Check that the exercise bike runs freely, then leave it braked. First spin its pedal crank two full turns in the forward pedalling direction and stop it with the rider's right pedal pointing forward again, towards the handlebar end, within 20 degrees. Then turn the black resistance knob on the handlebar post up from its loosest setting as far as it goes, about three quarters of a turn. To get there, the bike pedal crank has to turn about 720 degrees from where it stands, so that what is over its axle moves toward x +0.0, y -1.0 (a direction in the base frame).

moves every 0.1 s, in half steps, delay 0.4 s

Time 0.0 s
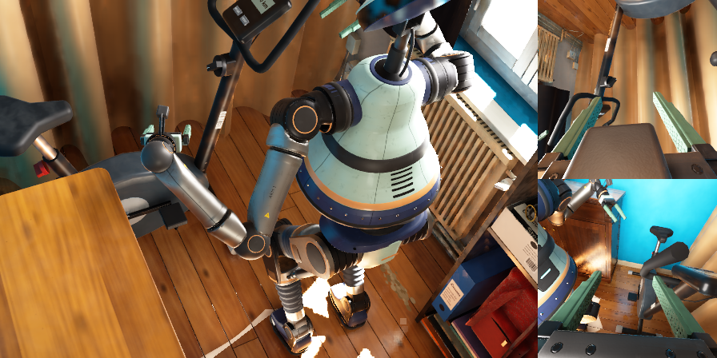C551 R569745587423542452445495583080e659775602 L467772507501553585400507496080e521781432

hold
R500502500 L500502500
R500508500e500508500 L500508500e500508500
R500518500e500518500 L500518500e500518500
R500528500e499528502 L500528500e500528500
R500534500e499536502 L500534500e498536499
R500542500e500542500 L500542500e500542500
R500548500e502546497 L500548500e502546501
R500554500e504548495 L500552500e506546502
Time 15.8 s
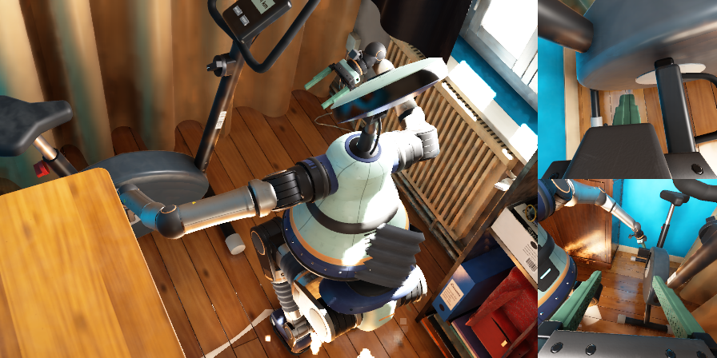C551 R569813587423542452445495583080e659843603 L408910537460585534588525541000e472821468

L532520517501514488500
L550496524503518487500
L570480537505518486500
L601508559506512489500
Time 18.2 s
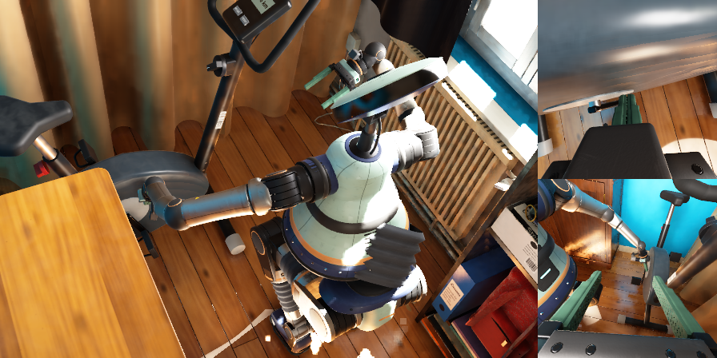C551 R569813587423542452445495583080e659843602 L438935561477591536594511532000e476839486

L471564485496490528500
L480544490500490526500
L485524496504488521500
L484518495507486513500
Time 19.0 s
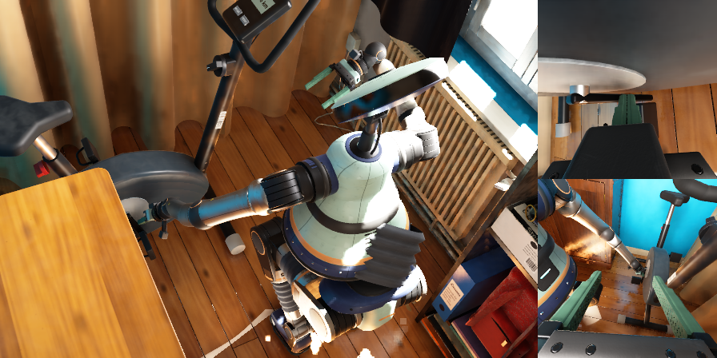C551 R569813587423542452445495583080e659843602 L430958556445580525579539548000e492859501

L464496475520484500500
L459486471518484504500
L453476469515484507500
L449466468510486513500
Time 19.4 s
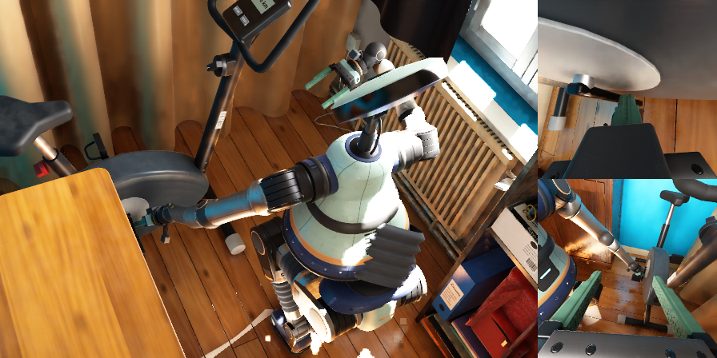C551 R569813587423542452445495583080e659843602 L426960555440575527571535561000e495862504

L442458467506488518500
L436450468504490524500
L433442468501492528500
L429434468503494532500
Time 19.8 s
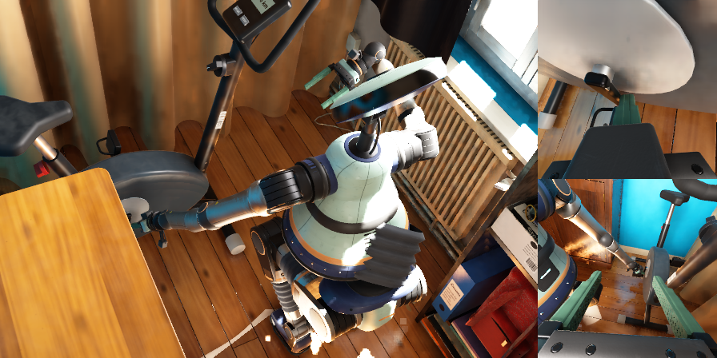C551 R569813587423542452445495583080e659843603 L422960553438571533566525571000e497863503

L426426465503496535500
L427420466505496539500
L433420468509494540500
L449432481511496534500
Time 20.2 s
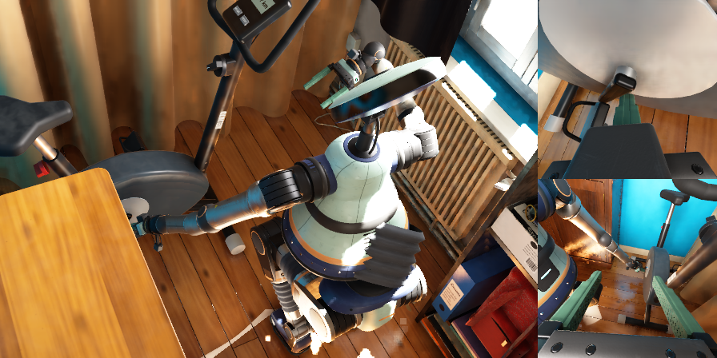C551 R569813588423542452445495583080e659843603 L416955549431564535563529572000e497864501

L477456497512500524500
L492478497507500513500
hold
R500500500 L500498500
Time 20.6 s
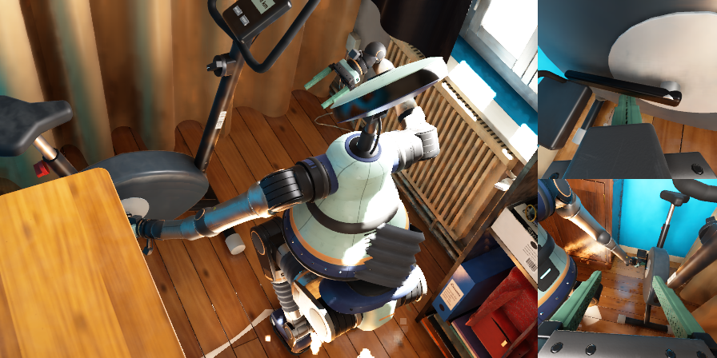C551 R569813587423542452445495583080e659843602 L405942543418544536554539574000e495862497

hold
hold
hold
hold
